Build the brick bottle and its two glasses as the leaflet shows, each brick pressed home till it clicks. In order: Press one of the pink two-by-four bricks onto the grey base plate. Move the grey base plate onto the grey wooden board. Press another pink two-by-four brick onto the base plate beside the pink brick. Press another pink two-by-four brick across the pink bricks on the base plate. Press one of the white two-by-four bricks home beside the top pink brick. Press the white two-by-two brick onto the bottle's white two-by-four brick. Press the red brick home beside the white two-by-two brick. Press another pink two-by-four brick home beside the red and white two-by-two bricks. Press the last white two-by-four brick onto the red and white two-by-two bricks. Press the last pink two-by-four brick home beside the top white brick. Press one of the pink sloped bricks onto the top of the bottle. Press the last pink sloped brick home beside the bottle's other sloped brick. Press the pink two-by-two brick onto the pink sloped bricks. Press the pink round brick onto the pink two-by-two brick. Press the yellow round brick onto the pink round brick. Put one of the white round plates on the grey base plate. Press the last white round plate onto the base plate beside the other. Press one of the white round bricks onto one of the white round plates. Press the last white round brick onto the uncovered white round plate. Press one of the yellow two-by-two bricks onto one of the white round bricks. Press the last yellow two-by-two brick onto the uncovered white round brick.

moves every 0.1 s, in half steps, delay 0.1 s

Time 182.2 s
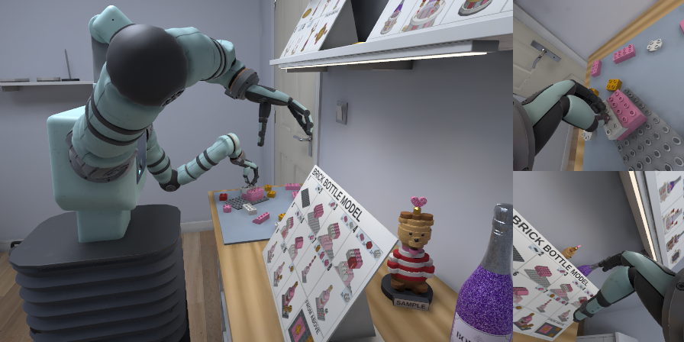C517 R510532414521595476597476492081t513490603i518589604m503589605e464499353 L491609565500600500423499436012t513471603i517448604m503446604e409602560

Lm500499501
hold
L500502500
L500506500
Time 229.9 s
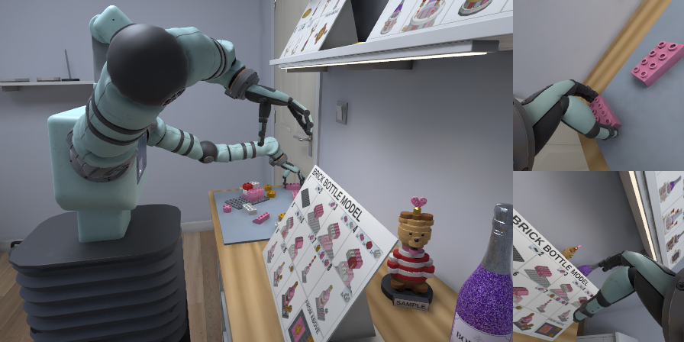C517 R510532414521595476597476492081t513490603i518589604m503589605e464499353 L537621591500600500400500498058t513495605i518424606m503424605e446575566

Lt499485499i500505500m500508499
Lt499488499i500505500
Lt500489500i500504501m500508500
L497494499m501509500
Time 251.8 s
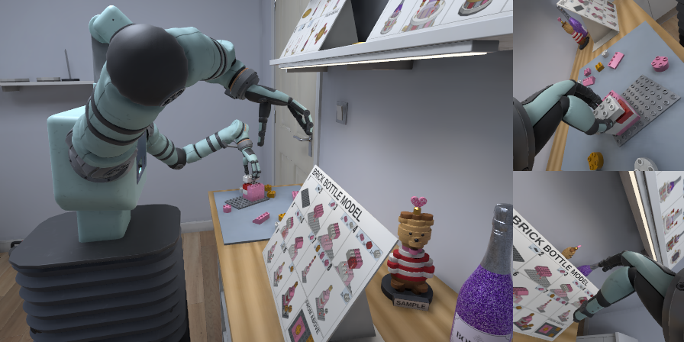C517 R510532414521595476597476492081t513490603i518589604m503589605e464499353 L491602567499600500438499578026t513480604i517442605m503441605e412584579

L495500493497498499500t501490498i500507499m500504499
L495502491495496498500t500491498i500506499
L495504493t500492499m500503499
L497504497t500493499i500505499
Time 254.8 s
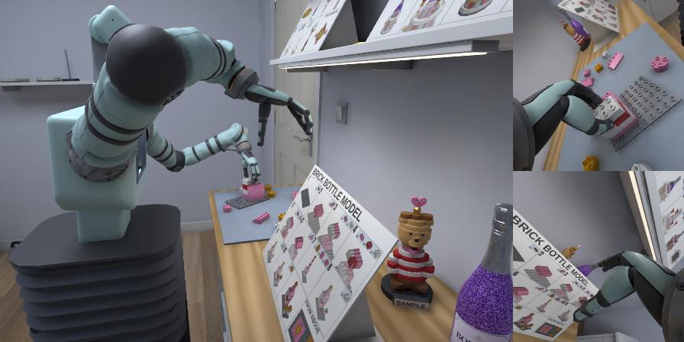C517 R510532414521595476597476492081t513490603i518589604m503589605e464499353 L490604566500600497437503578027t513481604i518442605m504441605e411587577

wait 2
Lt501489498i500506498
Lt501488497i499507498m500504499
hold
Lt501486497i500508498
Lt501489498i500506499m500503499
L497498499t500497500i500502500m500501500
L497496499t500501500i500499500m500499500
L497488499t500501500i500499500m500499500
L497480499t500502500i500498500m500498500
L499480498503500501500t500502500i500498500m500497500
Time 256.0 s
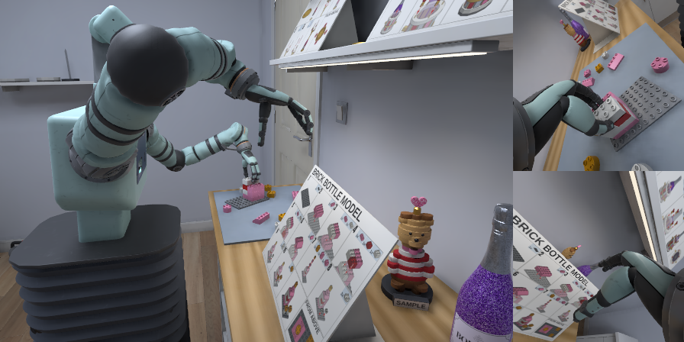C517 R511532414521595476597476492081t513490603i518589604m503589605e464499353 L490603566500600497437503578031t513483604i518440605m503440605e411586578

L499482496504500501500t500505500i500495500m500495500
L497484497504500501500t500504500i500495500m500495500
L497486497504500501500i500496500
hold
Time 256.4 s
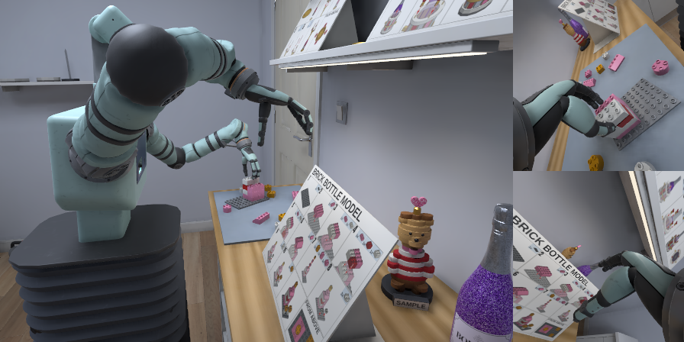C517 R510532414521595476597476492081t513490603i518589604m503589605e464499353 L490600565499600500437499578040t513487604i518435605m503434605e411584580

hold
Lt500499500i500501500
Lt500494500i500505500m500504500
hold
Li500505500m500504500
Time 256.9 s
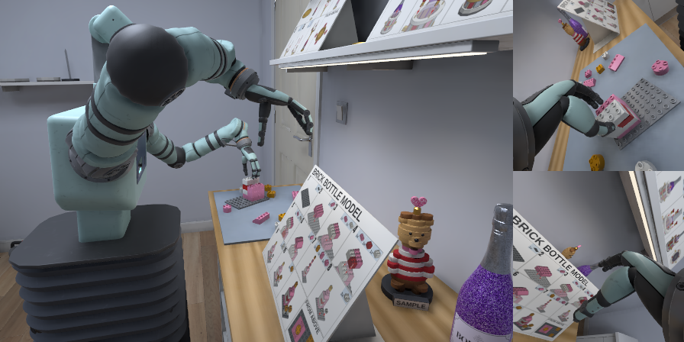C517 R510532414521595476597476492081t513490603i518589604m503589605e464499353 L490600565499600500437499578036t513485604i518437605m503436605e411583580

Lt500496500i500505500m500504500
Lt500496500i500505500m500504500
Li500505500m500504500
Lt500496500i500505500m500504500
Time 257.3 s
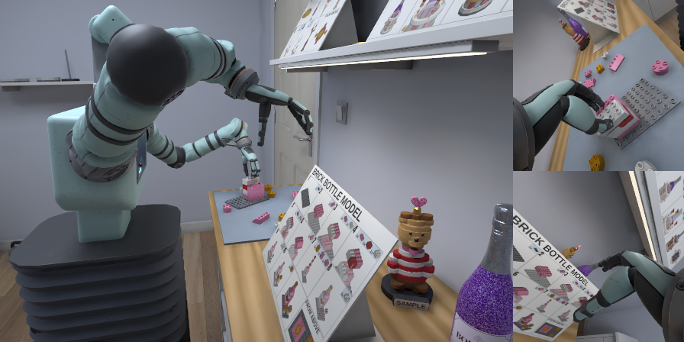C517 R510532414521595476597476492081t513490603i518589604m503589605e464499353 L490600565499600500437499578024t513479604i518444605m503441605e411583580

Lt500496500i500505500m500504500
Lt499496500i500505500m500504500
Lt499496500i500505500m500504500
Lt500496500i500505500m500504500
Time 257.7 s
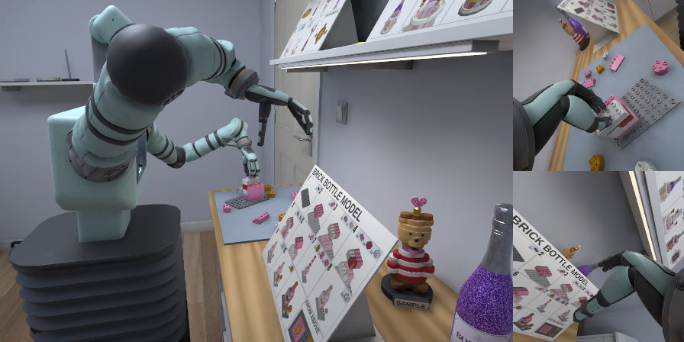C517 R510532414521595476597476492081t513490603i518589604m503589605e464499353 L490600565499600500437499578014t513475604i518450605m503446605e411583580

Lt500496500i500506500m500504500
Lt500495500i500506500m500504500
Lt500495500i500506500m500504500
Lt500495500m500504500
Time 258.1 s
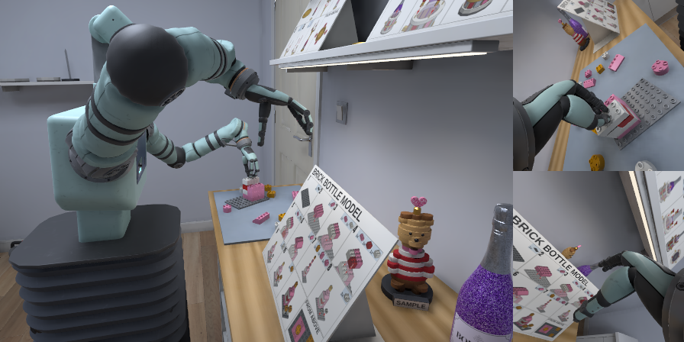C517 R510532414521595476597476492081t513490603i518589604m503589605e464499353 L490600565499600500437499578005t513470605i518455606m503450605e411583580

Lt500495500m500505500
Lt500495500m500505500
Lm500505500
Lt501488495i499507497m500503498
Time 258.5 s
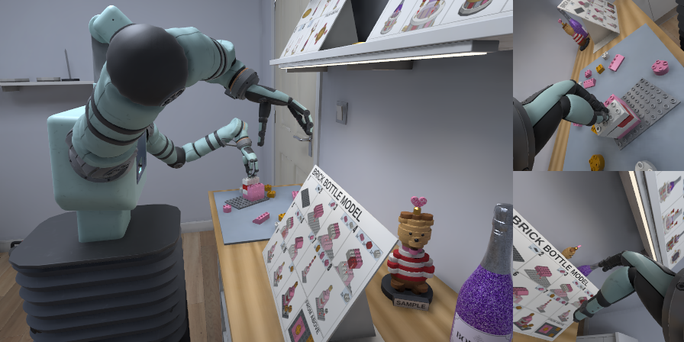C517 R510532414521595476597476492081t513490603i518589604m503589605e464499353 L490600565499600500437499578000t512467605i518458605m503457605e411583580

Lt502480492i499512495m500505497
L500498500t504471484i498519490m501508495
L500502500t508462474i498525484m501511493
L497506499e503512490
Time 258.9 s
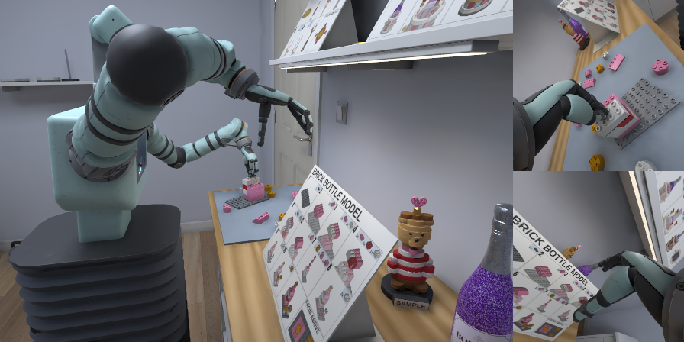C517 R510532414521595476597476492081t513490603i518589604m503589605e464499353 L490600565499600500437499578000t510462603i517462604m504458604e411583580

L497508499t508466476m500512493
L498510501
L498516501t508468477
L497520503
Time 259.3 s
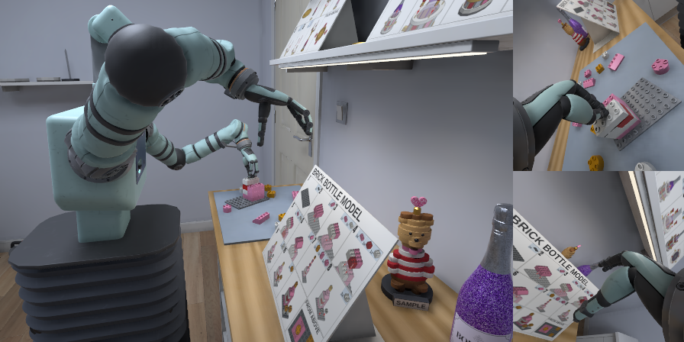C517 R510532414521595476597476492081t513490603i518589604m503589605e464499353 L490601565500600500437500578000t510459602i517464603m503459603e412585578

L497524503t508470479i496522485m501510495
L495528504t507473483i497519487m501508496
L495530504t506474485i498515491m501508497
L496532501t506474484i497516490m500508496
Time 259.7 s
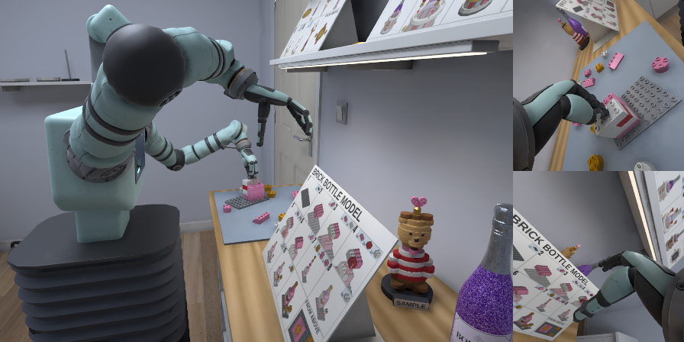C517 R510532414521595476597476492081t513490603i518589604m503589605e464499353 L490602566501600501437500578000t512459602i518463604m505459603e411586578

Lt506473483i497517490m499509496
L497532499t506472482i497518489
Lt506471481i497519488m499509495
Lt506472481
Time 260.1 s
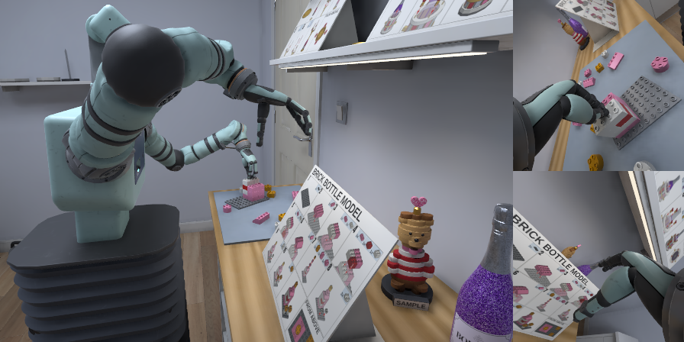C517 R510532413521595476597476492081t513490603i518589604m503589605e464499353 L490602565502600501437500578000t511458602i518464603m504459603e411586578

Lt507470479i497519487m501510495
Lt508472481i498517489m502508496
L503520508t508472481i497520487m502508497
L502508506
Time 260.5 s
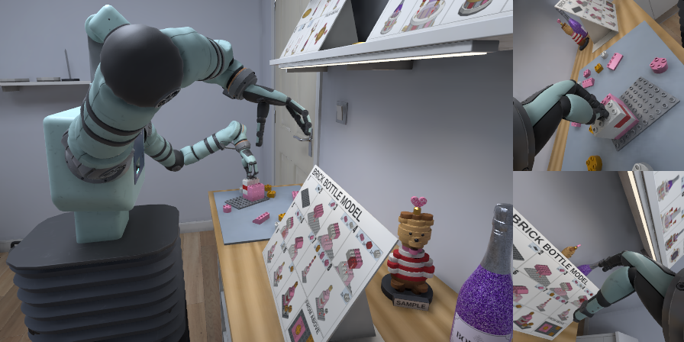C517 R510532413522595476597476492081t513490603i518589604m503589605e464499353 L489602565501600501437500578000t511456601i517466602m503460602e411586578

L502498506t507471480i496520486m501509496
L501486504t507471479i496520485
L498482501
Li498516489
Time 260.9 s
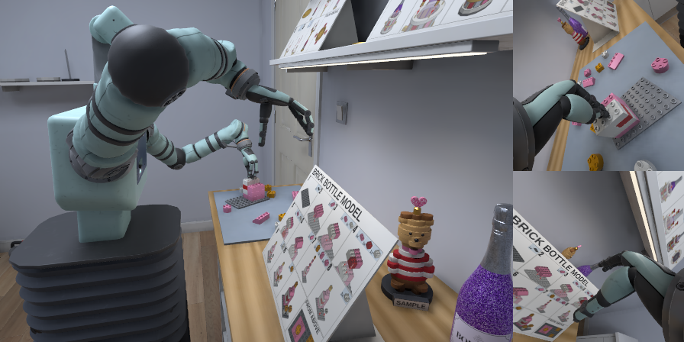C517 R511532414521595476597476493081t513490603i518589604m503589605e464499353 L490601566499600500437499578000t512456601i517468601m505459603e411584579

Lm500511495
Li498516489
Lt507472480i498516489
L506488500500498500500t505479487i499509494m501504497
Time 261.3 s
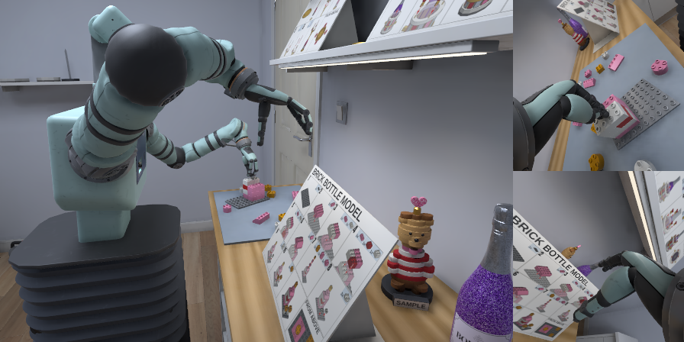C517 R510532414521595476597476492081t513490603i518589604m503589605e464499353 L490600566499600500437499578000t511455601i517467602m503460603e411584580

L515472499500494500500t502508503i501485505m500486503
L520472497500486500500t501541506i503460506m498465504
L522482496500474500500t500550504i502452503m499463502e514504493
L522490496500468500500t501547502i501459501m501472500
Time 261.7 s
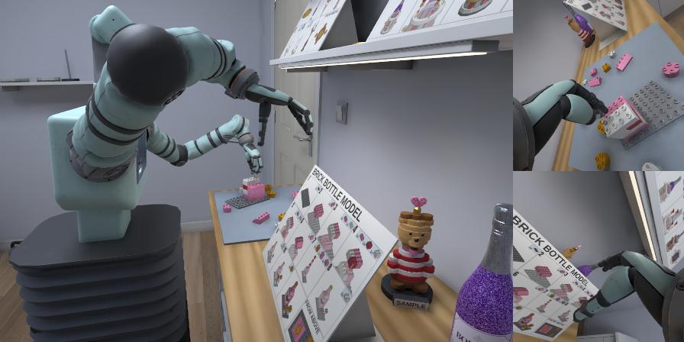C517 R511532414521595476597476492081t513490603i518589604m503589605e464499353 L494596566499600500429499570037t511483607i519434609m501431607e414582580

L520494497499466498500t502523498i498481497m502484498
L520494497499466498500
L521496499500466500500i499497499
L523496498502466499500
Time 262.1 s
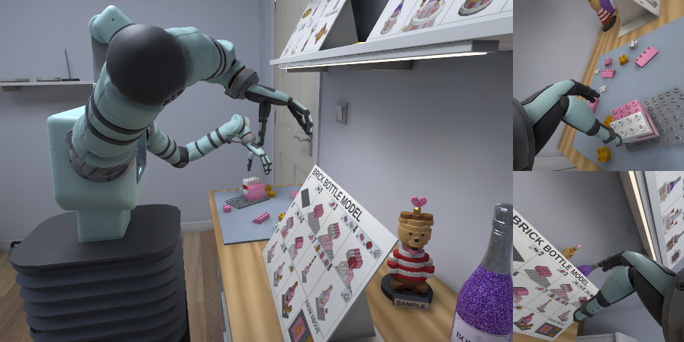C517 R510532414521595476597476492081t513490603i518589604m503589605e464499353 L499595565499600499415499553077t513505605i518416606m503416606e415583579

L525494498501466497500e515508488
L524494496499466498500
L522496496500466500500
L522496496500468500500
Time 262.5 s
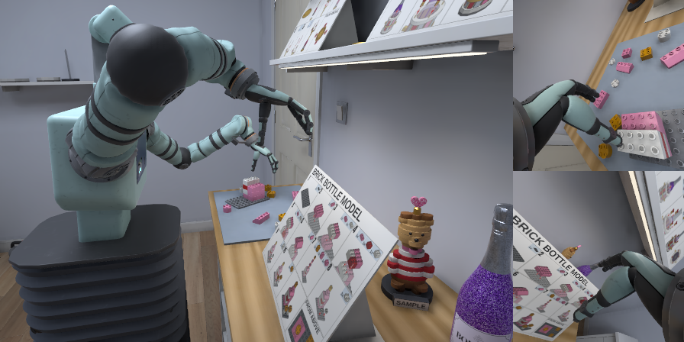C517 R510532414521595476597476492081t513490603i518589604m503589605e464499353 L505595565499600499403499525078t513506605i518415605m503415605e419584577

L522496496500468500500
L521498499502466499500e521506486
L521498499501466497500
L522496496499466498500
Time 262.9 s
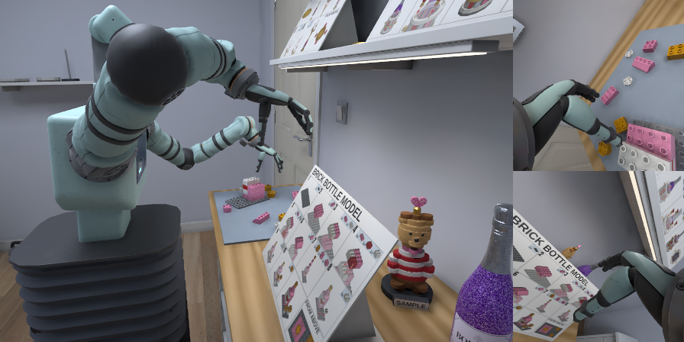C517 R511532414521595476597476492081t513490603i518589604m503589605e464499353 L510594564500600499400500500078t513506605i518415605m503415605e423584575

L520496497500466500500
L521496499502468499500
L521498499502468499500
L523496498500466500500
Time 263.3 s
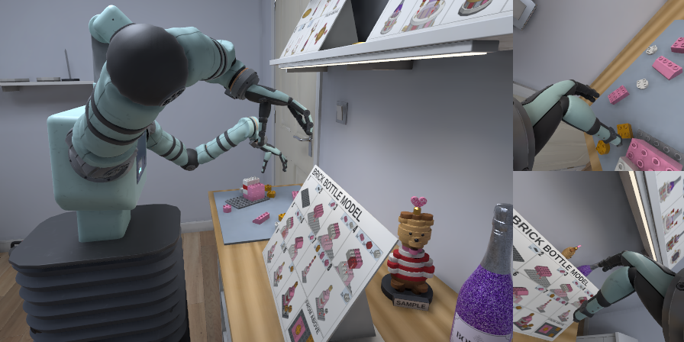C517 R510532414521595476597476492081t513490603i518589604m503589605e464499353 L516594564500600499403499475078t513506605i518415605m503415605e428584572

L522498496500466500500
L522498496502466499500
L520498497502466499500
L520498497500466500500
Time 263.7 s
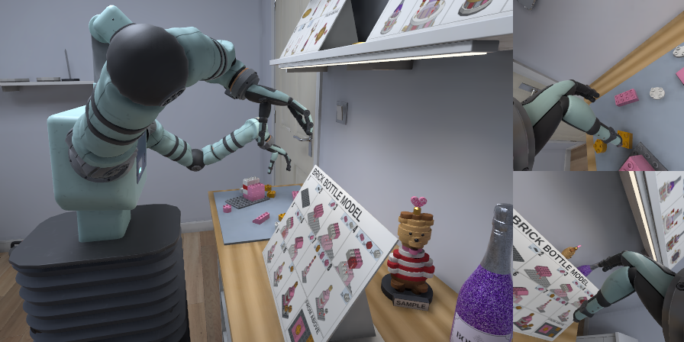C517 R511532414521595476597476492081t513490603i518589604m503589605e464499353 L521595564500600499413499450078t513506605i518415605m503415605e435584567

L522498496500468500500
L523498498502468499500
L523500498502466499500
L523502498502466499500
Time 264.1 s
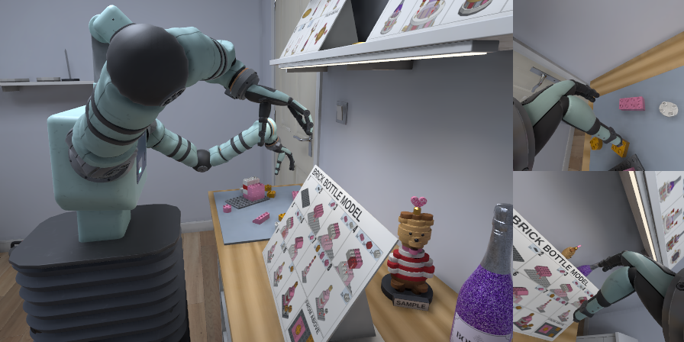C517 R511532414521595476597476492081t513490603i518589604m503589605e464499353 L526595564499600499427499432078t513506605i518415605m503415605e441583563

L521502499502466499500
L518502498500466500500
L518504498499468498500
L519506500502468499500
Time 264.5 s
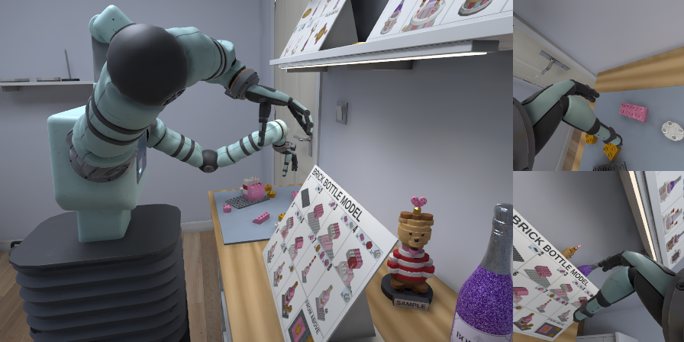C517 R511532414521595476597476492081t513490603i518589604m503589605e464499353 L532597563500600499449499414078t513506605i518415605m503415605e451581554

L518506498502466499500
L516508496502466499500
L516510496502466499500
L513514500500468500500
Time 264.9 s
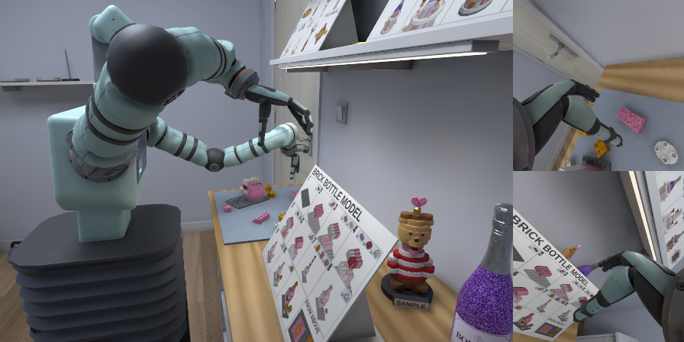C517 R511532414521595476597476492081t513490603i518589604m503589605e464499353 L536599563500600500474500404078t513506605i518415605m503415605e458577546

L511518500499468498500
L506524500501468497500
L503530501502472499500
L500536500500482500500
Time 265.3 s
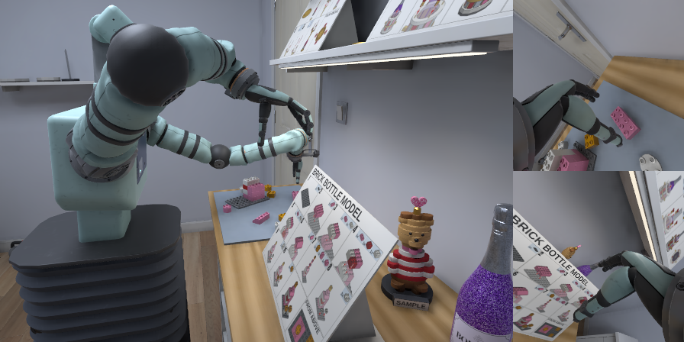C517 R511532414521595476597476492081t513490603i518589604m503589605e464499353 L538605563500600500497500400078t513506605i518415605m503415605e462573540

L498540501
L498530501
hold
L496500499
